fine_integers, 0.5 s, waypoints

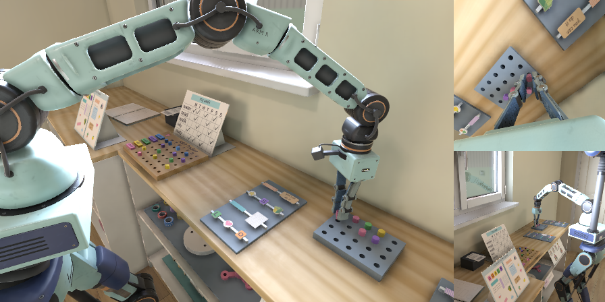R 667 -108 819, 1 0 -100, 22 98 0, 15. Base. Camera 204 -481 1281, 33 82 -48, 92 -38 -2
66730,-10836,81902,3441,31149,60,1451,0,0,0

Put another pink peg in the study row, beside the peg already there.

66702,-10853,84311,3439,31166,61,859,-9,4,0
